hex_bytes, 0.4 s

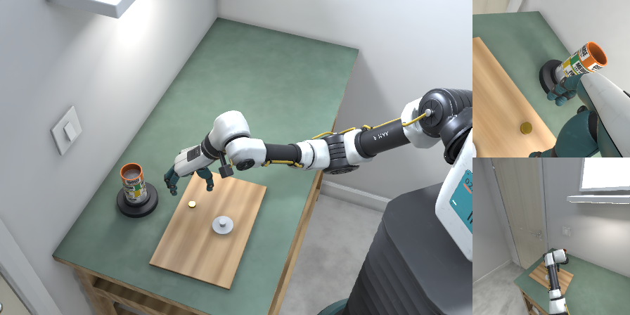R -106 1023 762, 0 100 0, -100 0 -7, 75, tips 15 2 124, 24 91 126, 6 92 125, -10 40 66, -22 39 59. Base. Camera 1103, 1 76 65, 100 -1 0

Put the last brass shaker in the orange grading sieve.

81181C98F80080080038B800800800800800800800800800800800800800800800800800800
